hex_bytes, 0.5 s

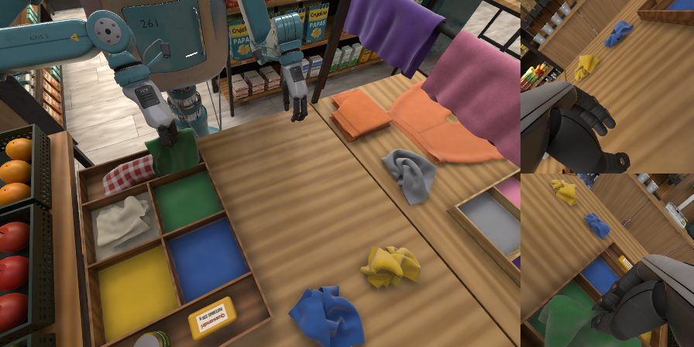R -192 433 362, 1 100 0, 53 0 -85, 0, tips 14 36 125, 21 48 125, 2 47 125. L 116 508 547, 2 100 -4, -42 5 91, 36, tips 15 -21 124, 21 -72 125, 4 -72 125. Base. Camera 1379, 3 85 53, 100 -4 0

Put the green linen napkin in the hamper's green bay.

7157C884D7FB803948FF0800800800800800800800800800800800800800800800A0C800800800800800800800800800800800800
